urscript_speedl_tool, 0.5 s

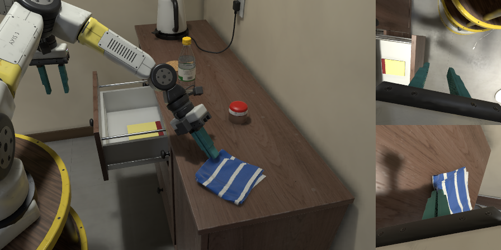R 71 637 718, 55 76 -34, 65 -65 -40, 2. L -419 540 921, 0 100 0, -99 0 -15, 44. Camera 884, 0 60 80, 100 0 0

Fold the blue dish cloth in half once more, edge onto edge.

speedl(in_tool([-0.007, 0.032, -0.015, 0.41, -0.02, 0.11]), a=5) # right
rq_move(255) # right
speedl(in_tool([0.023, -0.038, -0.001, 0.00, -0.01, 0.05]), a=5) # left
rq_move(161) # left
